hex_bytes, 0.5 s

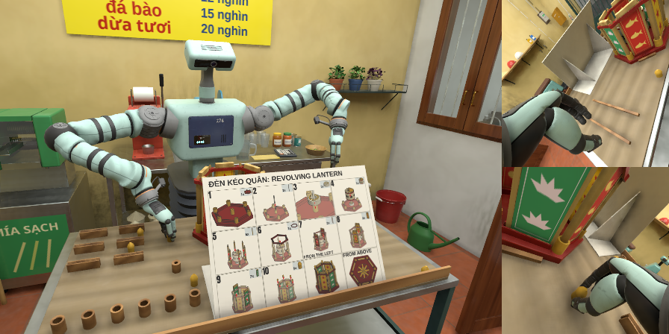R -222 485 752, 13 99 7, 73 -5 -68, 6, tips 13 25 105, 13 52 106, 5 36 63. L 311 318 1030, 0 100 0, 12 0 99, 29, tips 12 -19 104, 17 -60 106, 3 -60 105. Base. Camera 510, 1 33 94, 100 -3 0

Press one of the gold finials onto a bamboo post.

800800800800800800FFF80C87F7DC80C7857DF7F87FF7D3800800800800800800A3D800800800800800800800800800800800800
